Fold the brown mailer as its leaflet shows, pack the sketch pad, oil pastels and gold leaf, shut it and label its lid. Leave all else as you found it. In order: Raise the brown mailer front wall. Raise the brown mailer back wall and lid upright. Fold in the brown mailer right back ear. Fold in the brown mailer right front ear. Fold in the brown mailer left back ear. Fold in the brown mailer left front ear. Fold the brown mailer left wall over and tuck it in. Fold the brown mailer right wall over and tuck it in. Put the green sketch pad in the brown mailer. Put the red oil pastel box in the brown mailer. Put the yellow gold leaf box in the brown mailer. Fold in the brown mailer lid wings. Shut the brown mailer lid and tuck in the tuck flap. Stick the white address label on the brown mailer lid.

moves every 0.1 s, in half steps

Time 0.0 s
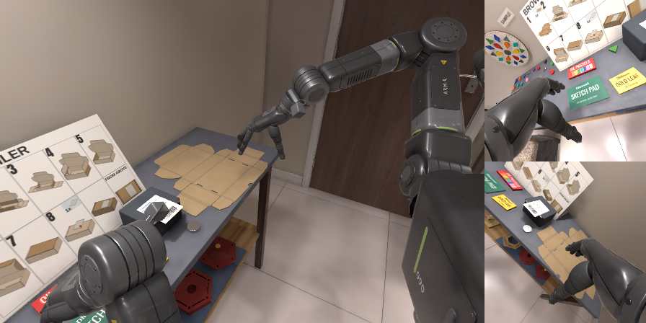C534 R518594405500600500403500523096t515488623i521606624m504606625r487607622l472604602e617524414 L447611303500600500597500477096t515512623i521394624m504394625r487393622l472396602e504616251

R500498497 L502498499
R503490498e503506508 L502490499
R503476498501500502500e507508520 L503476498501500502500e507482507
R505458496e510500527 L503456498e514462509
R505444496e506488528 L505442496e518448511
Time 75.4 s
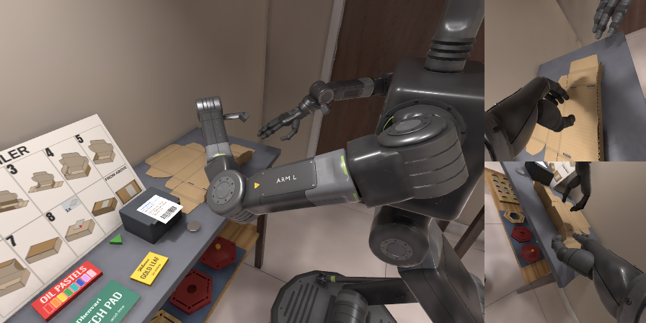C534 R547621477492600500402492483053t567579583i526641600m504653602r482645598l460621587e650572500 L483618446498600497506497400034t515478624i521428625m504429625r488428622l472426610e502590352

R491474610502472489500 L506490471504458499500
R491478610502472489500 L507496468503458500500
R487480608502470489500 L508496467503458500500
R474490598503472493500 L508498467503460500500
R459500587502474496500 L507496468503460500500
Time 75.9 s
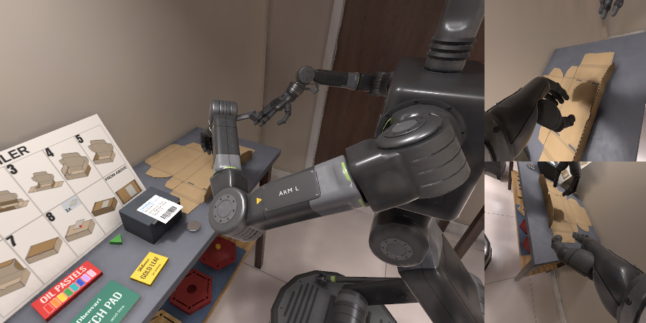C534 R543618503499600500408499461053t567579583i526641600m504653602r482645598l460621587e642573503 L485618439499600499539500408034t515478624i521428625m504429625r488428622l472426610e503595344

R446512579502476499500 L505496469503460500500
R440518578502478499500 L505494466503460500500
R448518565502482499500 L507496468503460500500
R462512547502486499500 L507494468503460500500
R482506526 L508496467503460500500
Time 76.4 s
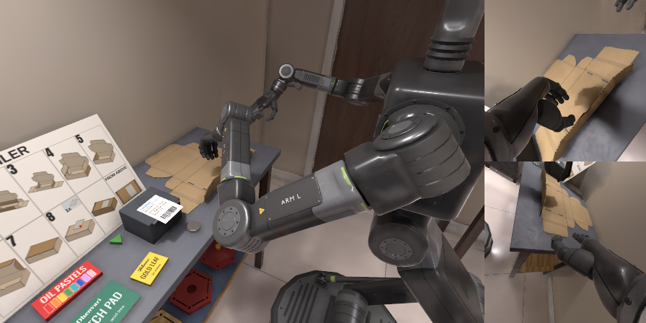C534 R531621518500600499415500447053t567579583i526641600m504653602r482645598l460621587e621581502 L486617433498600501567502426034t515478624i521428625m504429625r488428622l472426610e506600341

R493502510 L511498467503460500500
L513514471502460503500
L516528478504462505500
Rt499500499 L514546485504470505500
L511550492502482503500
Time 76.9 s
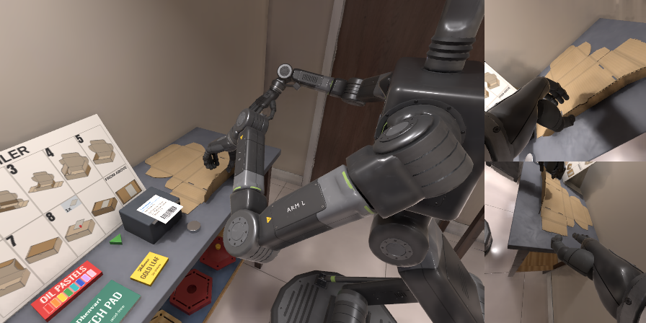C534 R531622519500600500415500447053t567579583i526641600m504653602r482645598l460621587e618581502 L489623428495600504585506448034t515478624i521428625m504429625r488428622l472426610e511606339

Rt499500499 L504548495e513516491
L502536496
Rt501500501 L499520496
L500508497500500500500
hold
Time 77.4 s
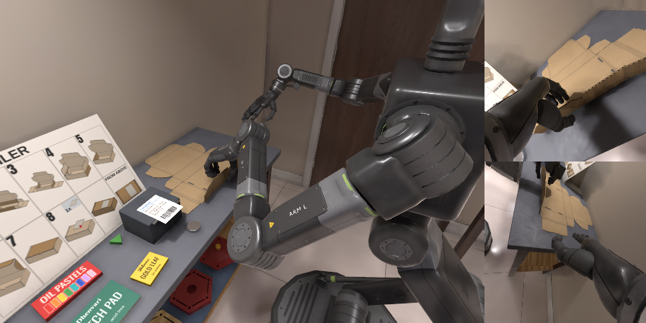C534 R531622519500600500415500447053t567579583i526641600m504653602r482645598l460621587e618581502 L489629427494600503586506450034t515478624i521428625m504429625r488428622l472426610e513608337

Rt501499500 L502498499
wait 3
R502496496 L500496497
hold
Rt499501500
hold
hold
Rt505487510
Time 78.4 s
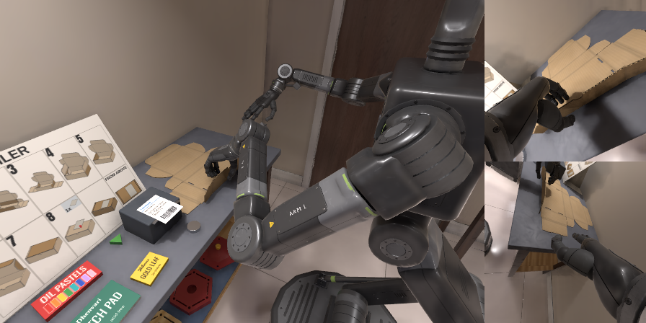C534 R531622519500600500415500447053t567579583i526641600m504653602r482645598l460621587e619581502 L489629427495600503586506450034t515478624i521428625m504429625r488428622l472426610e513608338

Rt514476513
Rt512478510
Rt510475508
Rt511464506
Rt510462504
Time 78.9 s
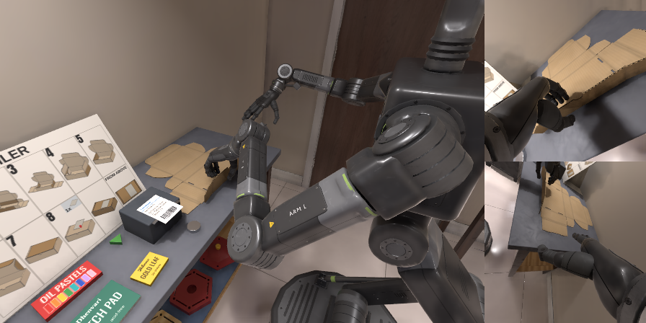C534 R531622519500600500415500447091t585541600i526641600m504653602r482645598l460621587e619581502 L489629427495600503586506450034t515478624i521428625m504429625r488428622l472426610e513608338

Rt505460500
Rt499463497
Rt496464494
Rt495473494
Rt492483499
